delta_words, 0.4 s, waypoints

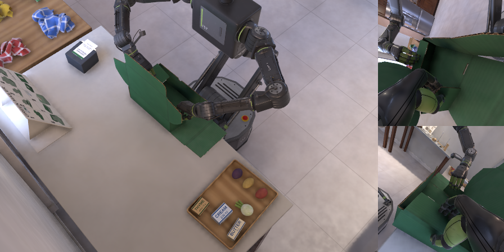R -180 1628 1215, 10 99 -9, 72 -14 -68, 53, tips 15 13 125, 21 81 125, 4 81 125, -12 78 122, -28 81 110. L -11 1662 999, -38 91 -18, 44 0 -90, 0, tips 15 -46 120, 19 -57 124, 3 -55 124, -13 -54 121, -28 -56 110. Base. Camera 2506, 1 87 50, 100 -1 0

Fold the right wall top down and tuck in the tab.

R left 2 down 14 away 2 tipaway 1 cw 1 tipleft 1 close 4t500507499i500497500m500498500r500500500l501499499 L right 2 down 7 away 1 tipright 1t505470481i501525488m501510495r500501500l500500500 B500500500
